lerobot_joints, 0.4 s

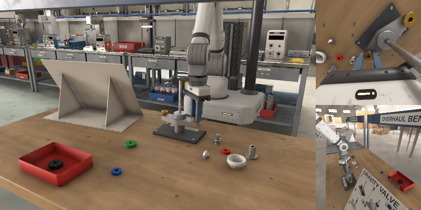R joints -11 17 127 0 36 50, 456 80 85, 0 0 -100, -63 -78 0, 26. Torso joints 505. Base. Camera 1275 421 420, -81 -50 -31, -52 85 -1
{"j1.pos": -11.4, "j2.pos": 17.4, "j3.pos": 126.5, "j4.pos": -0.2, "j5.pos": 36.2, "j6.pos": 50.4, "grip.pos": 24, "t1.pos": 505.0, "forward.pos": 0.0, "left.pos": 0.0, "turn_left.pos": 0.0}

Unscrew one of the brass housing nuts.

{"j1.pos": -11.4, "j2.pos": 17.4, "j3.pos": 126.3, "j4.pos": -0.1, "j5.pos": 36.3, "j6.pos": 50.2, "grip.pos": 38, "t1.pos": 505.1, "forward.pos": 0.2, "left.pos": 0.0, "turn_left.pos": 0.0}
